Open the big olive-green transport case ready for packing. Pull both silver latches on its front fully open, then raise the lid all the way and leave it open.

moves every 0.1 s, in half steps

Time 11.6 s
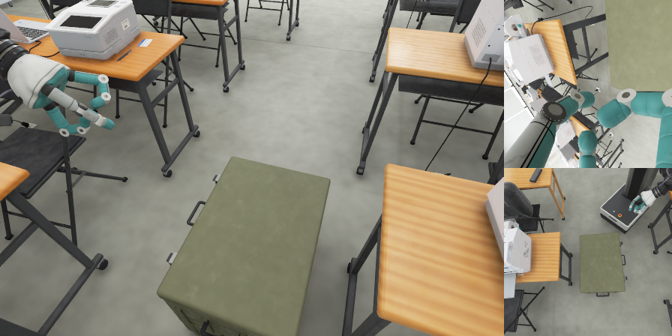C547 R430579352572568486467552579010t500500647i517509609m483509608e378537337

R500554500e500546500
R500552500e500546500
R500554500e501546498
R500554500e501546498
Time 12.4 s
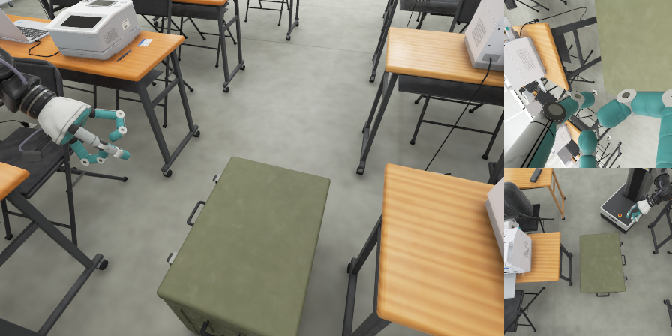C547 R430599352572568486467552579010t500500647i517509609m483509608e378557337

R500554500e501546498
R500556500e501546498
R500556500e501546498
R500552500e499546498
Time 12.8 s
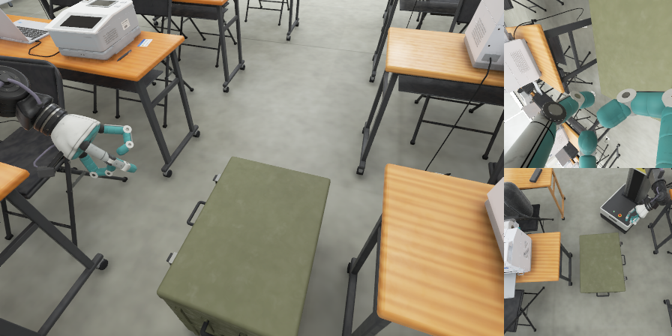C547 R430609352572568486467551579010t500500647i517509609m483509608e378567337

R499552498e499546498
R499552498e499546498
R500554500e502546499
R500554500e502546499
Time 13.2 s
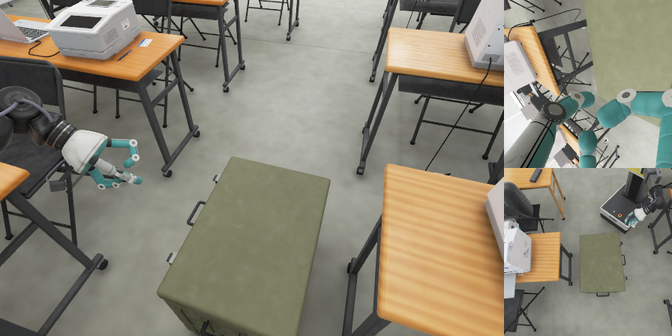C547 R430619352572568486467552579010t500500647i517509609m483509608e378577337

R500552500e500546500
R500552500e502546499
R500554500e502546499
R500554500e502546499
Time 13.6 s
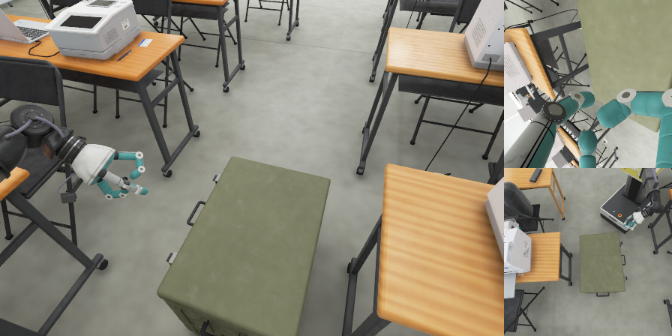C547 R430629352572568486467552579010t500500647i517509609m483509608e378587337

R500554500e502546499
R500554500e500546500
R500554500e502546499
R500552500e500546500
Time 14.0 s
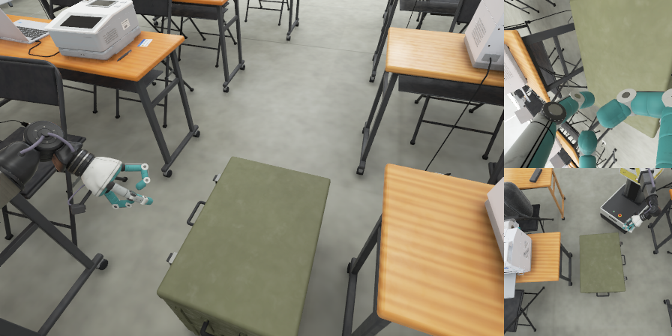C547 R430639352572568486467552579010t500500647i517509609m483509608e378597337

R500550500e500546500
R500546500e498546499
R500540500e496546499
R500532500e498536499
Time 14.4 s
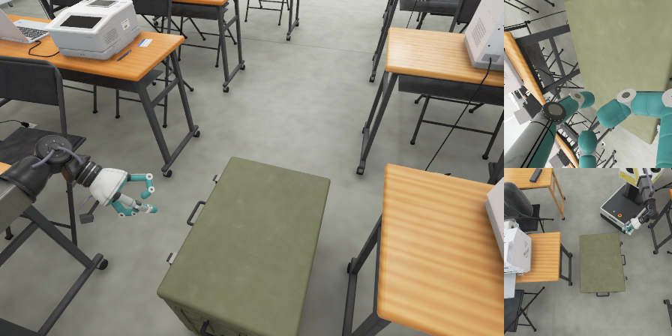C547 R430648352573567485468552579010t500500647i517509609m483509608e378607337

R500522500e499524498
R500514500e499514498
hold
hold
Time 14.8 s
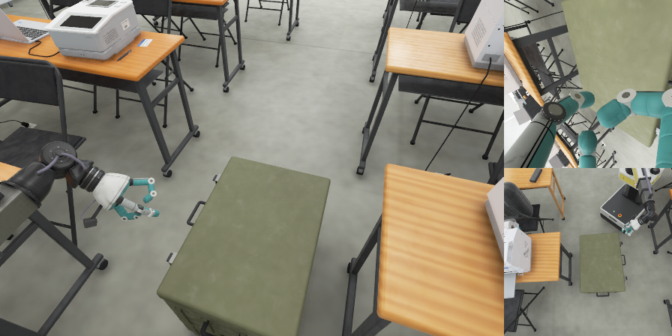C547 R430651352573566485468553579010t500500647i517509609m483509608e378610337

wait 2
R500502500
R500508500e499508498
R500518500e499518498
R500530500e499530498
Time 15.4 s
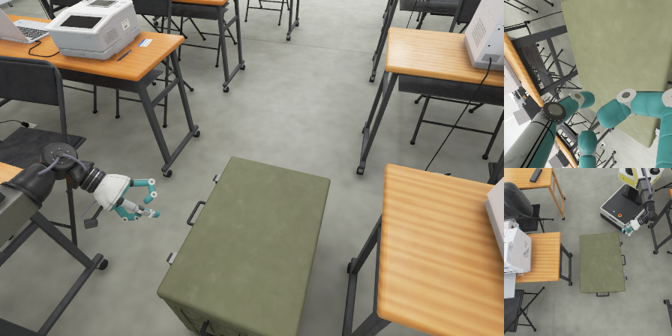C547 R430653352573566485468552579010t500500647i517509609m483509608e378612338

R500538500e499538498
R500548500e501544498
R500558500e505546497
R500560500e505548497
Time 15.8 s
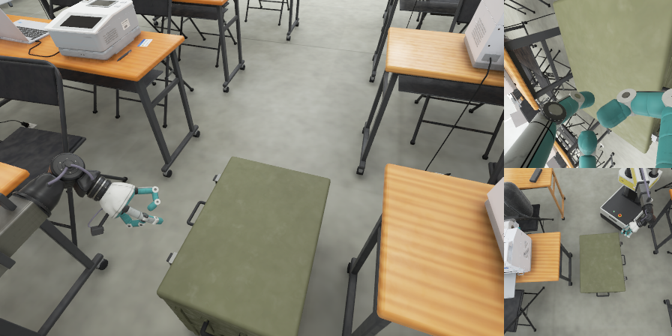C547 R430662352573567485468552579010t500500647i517509609m483509608e378621337

R500558500e503546497
R500554500e501546498
R500552500e499546498
R500554500e501546498
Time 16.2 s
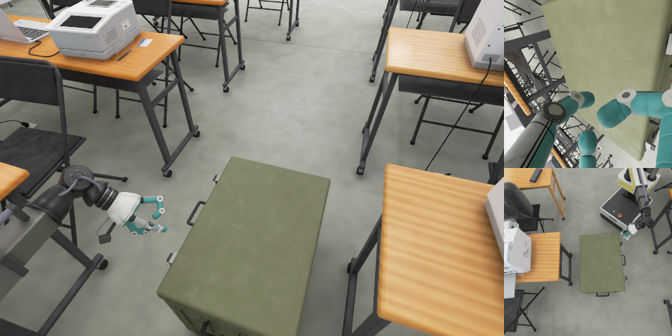C547 R430672352572568486467552579010t500500647i517509609m483509608e378631337

R499554498e501546498
R499552498e501546498
R500554500e502546499
R500554500e502546499
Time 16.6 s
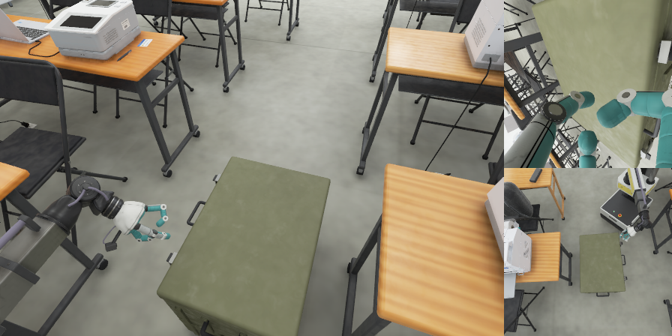C547 R430682352572568486467552579010t500500647i517509609m483509608e378641337

R500554500e502546499
R500552500e500546500
R500552500e500546500
R500552500e502546499
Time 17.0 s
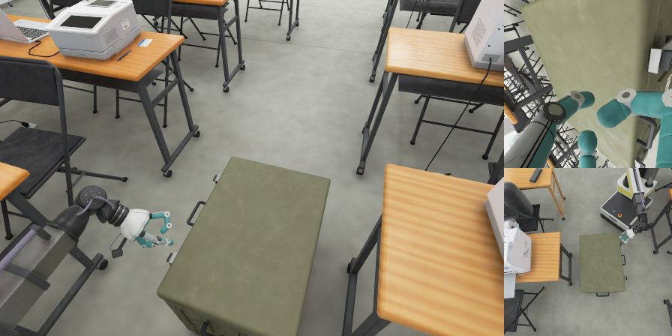C547 R430692352572568486467552579010t500500647i517509609m483509608e378651337

R500552500e500546500
R500546500e498546501
R500536500e496542499
R500524500e498528499
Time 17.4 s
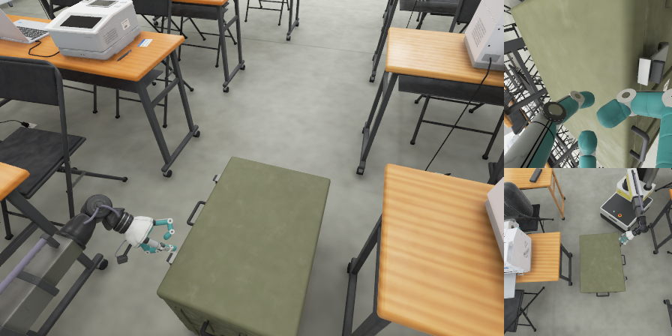C547 R430701352573567485468552579010t500500647i517509609m483509608e378660337

hold
hold
hold
R496496501501500498500
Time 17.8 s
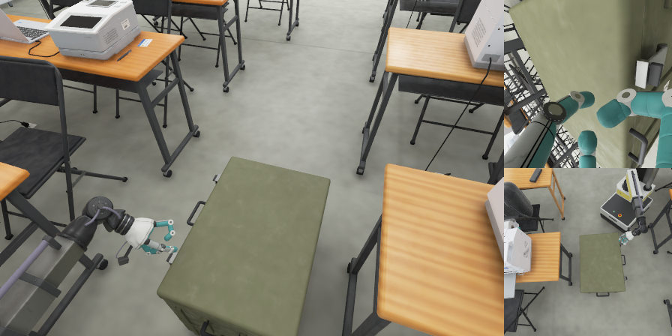C547 R430702352573566485468553579010t500500647i517509609m483509608e378662337

R494492500501498496500
R488488503502498491500
R483482506501498489500
R477476508502496485500
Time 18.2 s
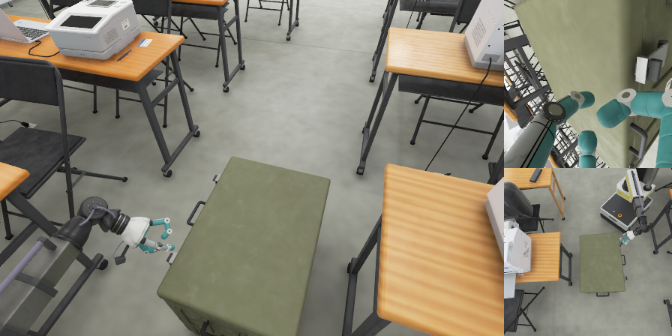C547 R428700353577562487470553579010t500500647i517509609m483509608e374662337

R477470506501496481500
R475468507501496481500
R475470507501496481500
R475470507502496483500
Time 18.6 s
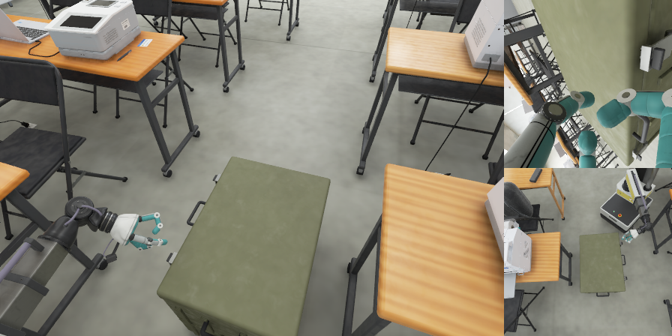C547 R423694354585552490475556579010t500500647i517509609m483509608e366662336

R479474507502496485500
R485480506501496489500
R493488504500498494500
R496494501
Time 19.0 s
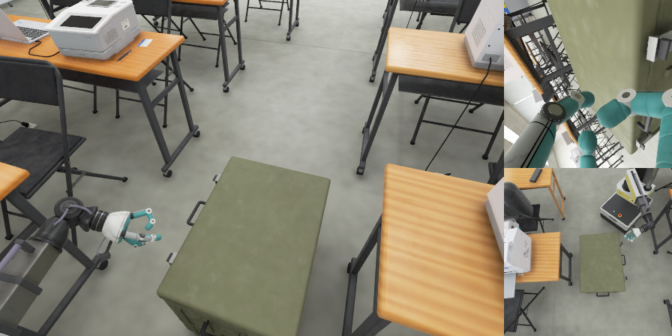C547 R420689356589545492478557579010t500500647i517509609m483509608e361662336

hold
R500498500
hold
R500500500
R500508500500500500500e499508498
R500520500e499520498
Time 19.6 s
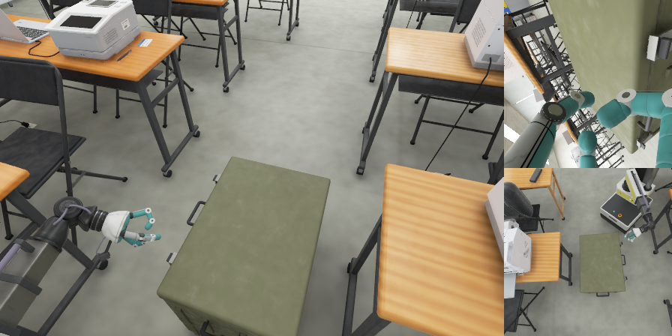C547 R420690356589545492478557579010t500500647i517509609m483509608e361662336

R500536500e499536498
R500548500e501544498
R500560500e504548499
R500558500e504548499
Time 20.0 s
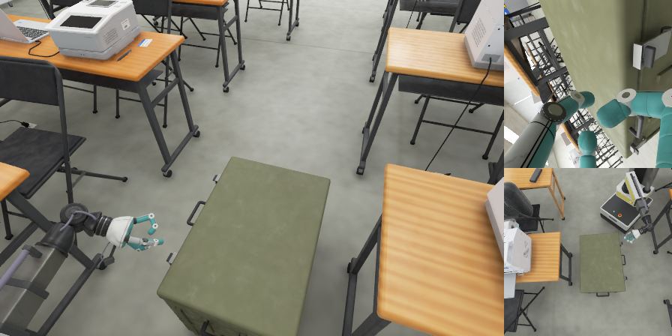C547 R420699356589546492478557579010t500500647i517509609m483509608e361671336

R500554500e501546498
R500552500e501546498
R500554500e501546498
R500552500e499546498
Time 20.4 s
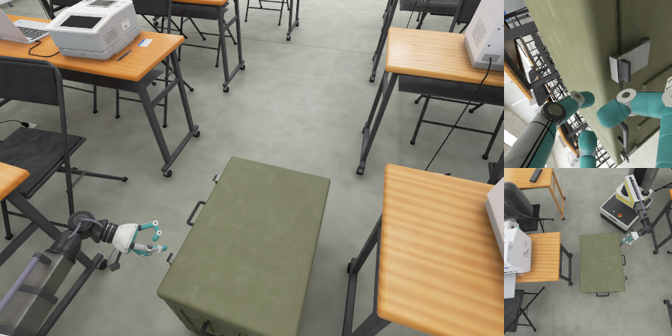C547 R420709356588546492477557579010t500500647i517509609m483509608e361681336

R500552500e501546498
R500548500e499546498
R500540500e498546499
R500524500e498530499
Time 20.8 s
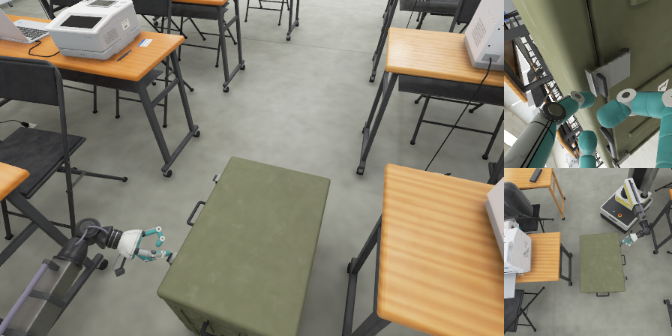C547 R420718356589545492478557579010t500500647i517509609m483509608e361690336

hold
hold
hold
hold
R502502499501500502500
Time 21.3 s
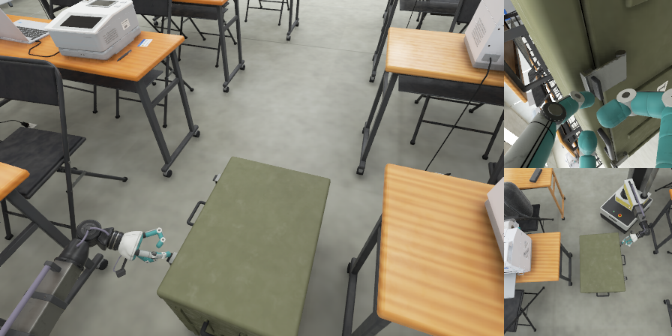C547 R420719356589545492478557579010t500500647i517509609m483509608e361692336

R503506497
R503508497501498504500
R502508499501498504500
R502508499501500504500
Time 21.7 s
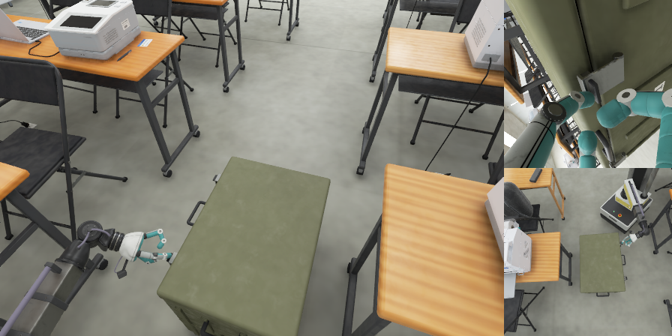C547 R421721355588547493476556579010t500500647i517509609m483509608e362692335

R501508502503502503500
R496508501505504505500
R494508502507504504500
R494510500511506503500t500503499
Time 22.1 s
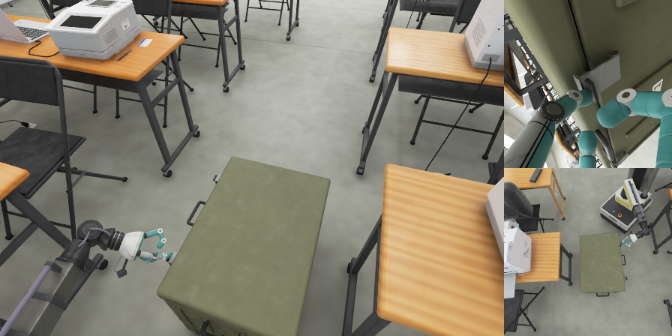C547 R420721356587548493477554581011t500497648i517509609m483509608e361692336

R492510500516508504500
R490512501518510506500t500505498
R487514499518510506500
R490516501518510508500t500505497
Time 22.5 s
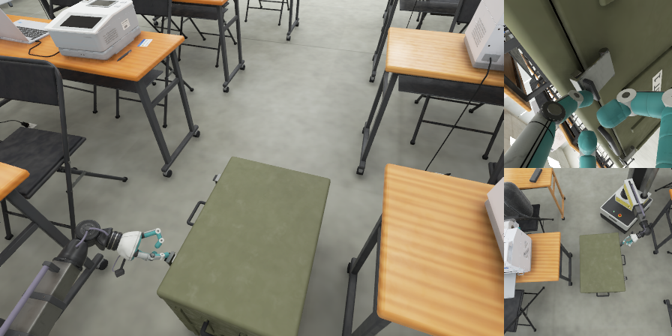C547 R418722357587549494480545587011t500498647i517509609m483509608e359692336

R494516502518510508500t500503499
R499512504514506505500
hold
R506502500t500496503
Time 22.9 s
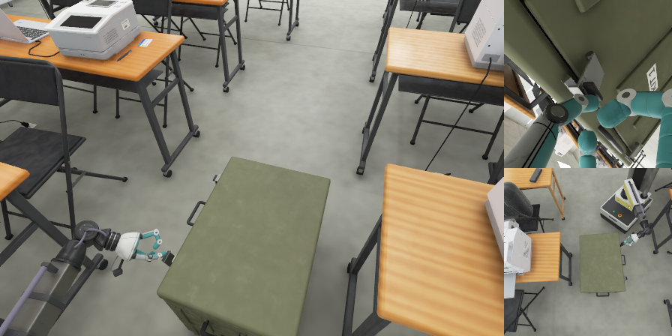C547 R415724357585552495484535592013t500506643i517509609m483509608e359692335

Rt500495503
R506502500501502502500t500494504
R502504501507504502500t500493505
R501508504511508503500t500492505
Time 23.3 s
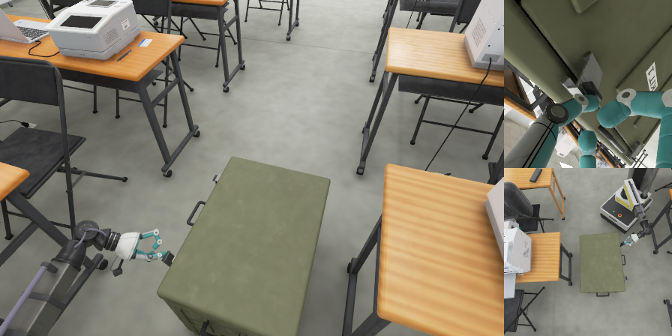C547 R415724357585553496485532593013t500506644i517509609m483509608e359692336

R499512502516510506500t500491506
R499514502518512508500t500490506
R499514502520512507500
R501514502520512507500t500489506
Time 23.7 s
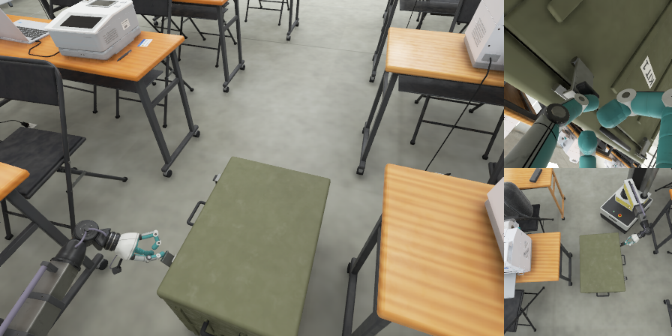C547 R413727358582557497491519598013t500505644i517509609m483509608e358692336

R500514500520514507500t500488506
R500514500518514508500t500488506
R500514500519514510500t500487506
R500514500519514510500t500486507
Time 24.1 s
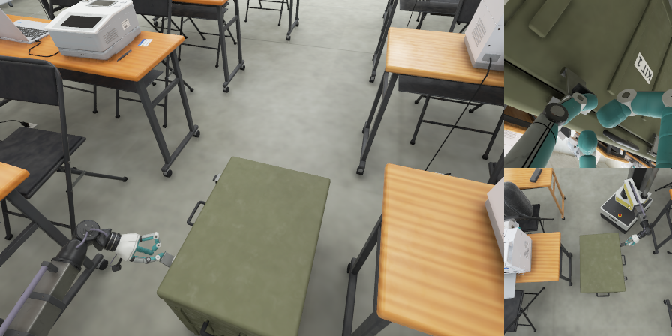C547 R411730359579561498499505600012t500503645i517509609m483509608e359692336

R502516499519514510500t500485507
R502514499517514508500t500485507
R505510497512510505500t500484507
R507504496
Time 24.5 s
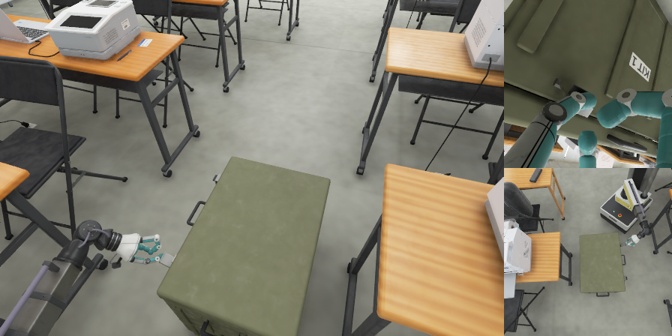C547 R410732360576565499506495600011t500502645i517509609m483509608e360692336

Rt500484507
hold
R509502494501502502500t500484508
R506504492505506503500
R506508490510510506500t500483508
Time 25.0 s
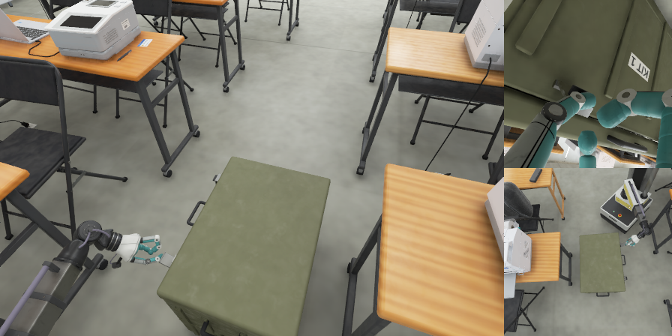C547 R410732360575566499507493600011t500502646i517509609m483509608e360692336

R506512490512512507500
R508512490513514509500t500482508
R509512487515516509500
R509512487515516509500
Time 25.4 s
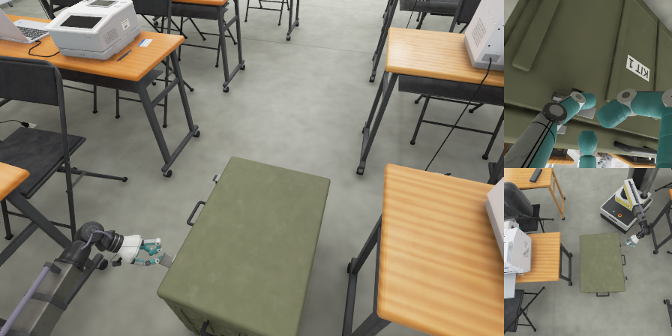C547 R410735359571570500515484598011t500502646i517509609m483509608e361692335

R511512487513516509500t500481508
R513512488513516509500
hold
hold
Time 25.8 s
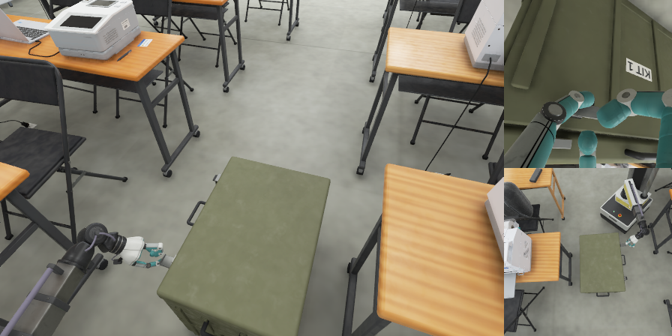C547 R410738359567575501525477594010t500499647i517509609m483509608e363692334

hold
R512502489502508501500
R512506489508512506500
R512508491510514508500t500485506
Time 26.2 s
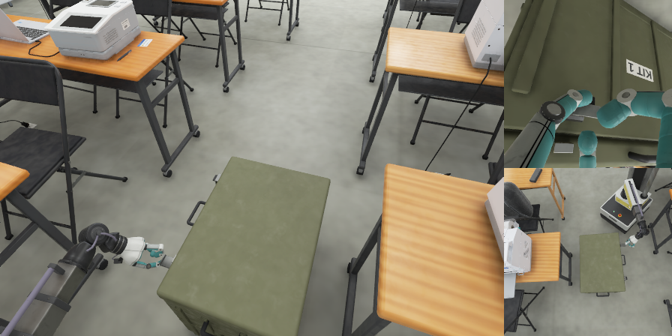C547 R410739359565576501528475593012t500496649i517509609m483509608e365692334

R513508493510514508500t500488505
R511510495510514508500t500490504
R513508495510512508500
Rt500497501
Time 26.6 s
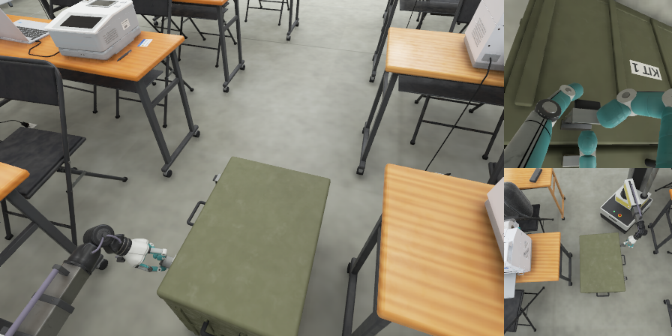C547 R412741358560580501539470587020t500484654i517509609m483509608e368692333

R500502500t500508497
R496500501t500513495
Rt500514494
R500500500500502500500t500507497
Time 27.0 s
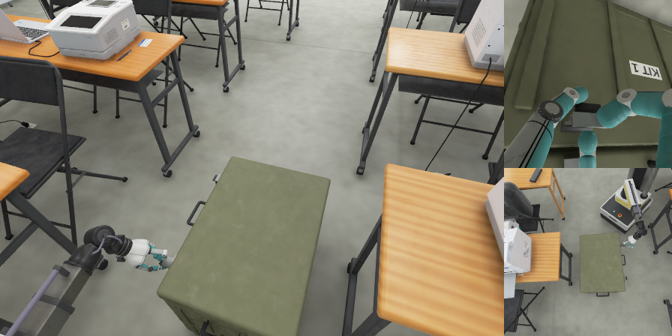C547 R411741358560580501539470587014t500493650i517509609m483509608e368692333

Rt500508496
Rt500508496
R499500502t500508495
R491500504t500506496
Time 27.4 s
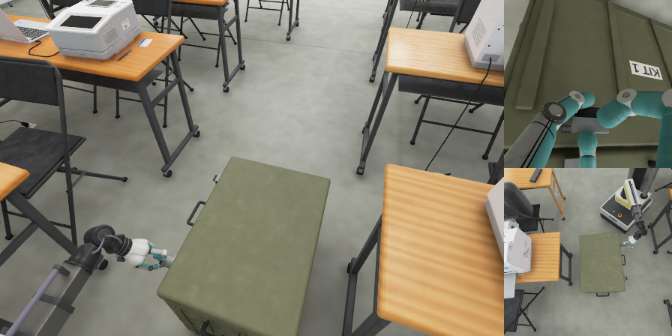C547 R411741358560580501540470587010t500501646i517509609m483509608e368692333

R484500508498498501500
R480500509t500502499
R478500510498498501500t500497502
R478500510498498501500t500496503
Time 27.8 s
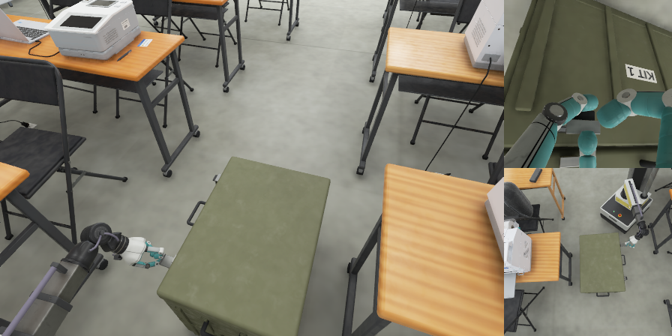C547 R407741360560580500539471587012t500504644i517509609m483509608e365692335

R478500512498496501500
R483500513498494501500
R487498520496494499500
R491494527493492496500
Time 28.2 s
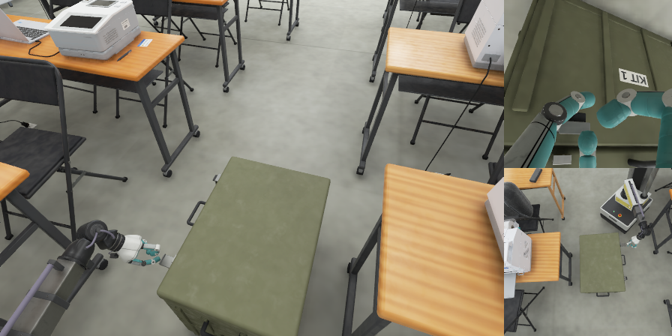C547 R404741363560580501536472589010t500500647i517509609m483509608e362692338

R494490539492490492500
R498484548489488488500
R504482557486488487500
R509480560486486485500
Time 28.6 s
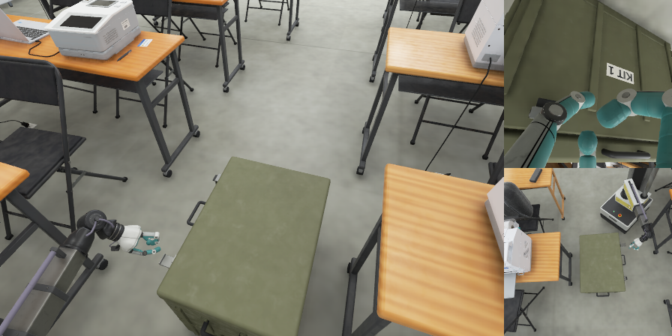C547 R403738372565576499527477594010t500500647i517509609m483509608e359692348

R515480558486484485500
R519478557484484486500
R520478555482484486500
R522476552480484485500
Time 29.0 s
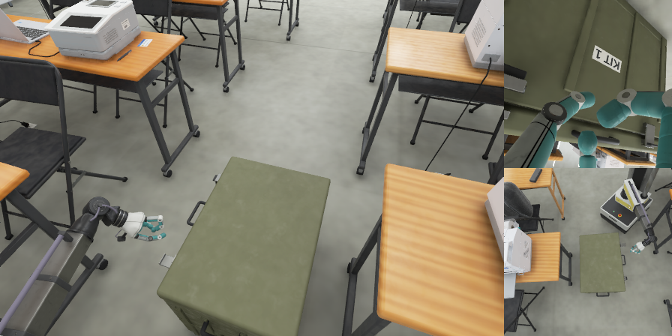C547 R407734384573568499514487598010t500500647i517509609m483509608e359692360

R522474554477482483500
R523472558475482484500
R526472559473482484500
R532472560473484484500
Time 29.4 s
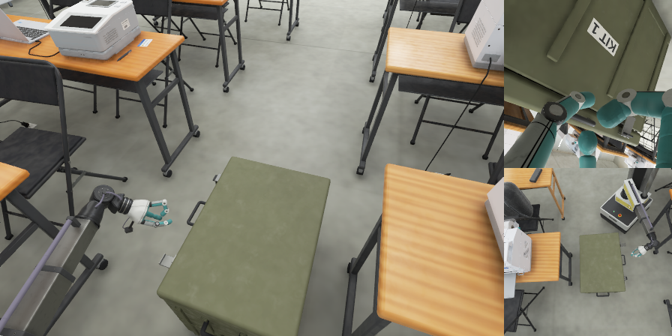C547 R412729394579561497503501600010t500500647i517509609m483509608e360692373

R536472561471484485500
R538472558471484485500
R538474558474486486500
R538478558477488490500
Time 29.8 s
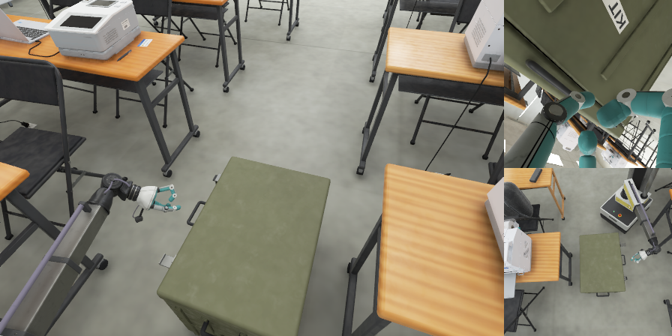C547 R420723408586550495492524597010t500500647i517509609m483509608e363692386

R536482559477490491500
R536484559480490493500
R538486560482492494500
R544486559482492494500
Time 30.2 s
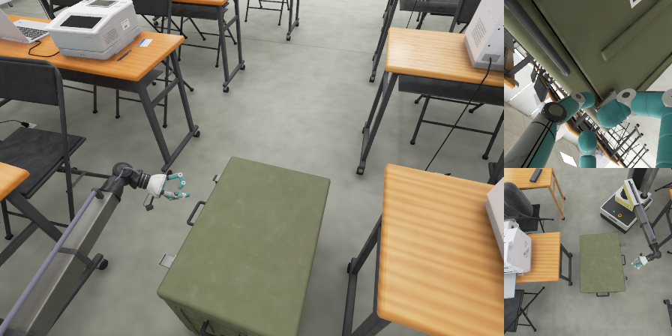C547 R428720420589545494487539591010t500500647i517509609m483509608e369692399

R543488555484492494500
R542488549484494496500
R538490544487494497500
R535494539487494497500
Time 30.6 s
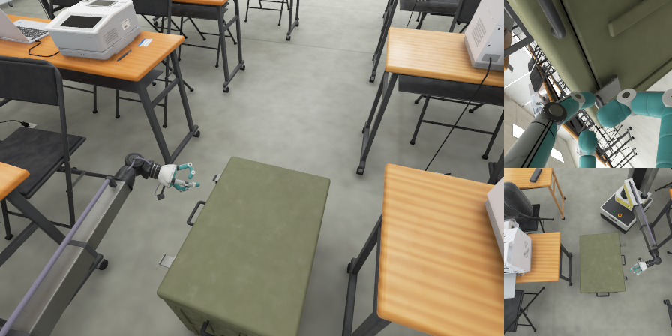C547 R437717430591542493484549586010t500500647i517509609m483509608e376692410

R534494535489496499500
R533496533491496498500
R532498529494496500500
R527502526494498502500
